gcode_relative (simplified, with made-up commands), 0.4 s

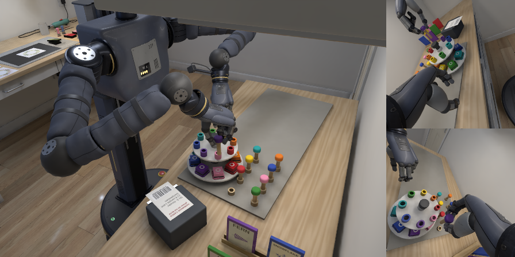R 510 -158 984, 3 3 -100, 56 83 4, 16, tips 15 30 124, 24 62 126, 6 61 125, -10 43 56, -22 41 51. L 371 65 876, 0 0 -100, -58 81 0, 41, tips 16 -19 124, 23 -74 125, 6 -75 125, -10 -41 66, -22 -38 59. Base. Camera 838 -717 1479, -49 66 -58, 82 57 -4

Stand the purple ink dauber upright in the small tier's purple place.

T1 G91 G1 X-47.6 Y9.4 Z-1.6 A0.2 B0.3 C-0.1 S1.1
T1 M100 (thumb) 1.0 3.1 -2.0
T1 M100 (index) -0.1 -1.9 -0.9
T1 M100 (middle) 0.6 -2.5 -1.8
T2 G91 G1 X0.0 Y0.0 Z0.0 A0.0 B0.0 C0.0 S40.8
